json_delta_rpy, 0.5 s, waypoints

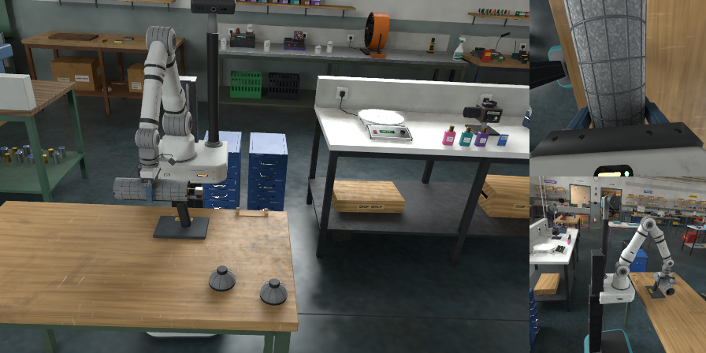R 437 -48 158, 0 1 -100, 100 -5 0, 79. Base. Camera 1782 263 948, -88 7 -47, 5 100 5

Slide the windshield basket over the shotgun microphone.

{"arm": {"position": {"x": 0.8, "y": 14.0, "z": 0.0}, "rotation": {"roll": -0.4, "pitch": 0.1, "yaw": 0.1}, "grip": 0.66}}
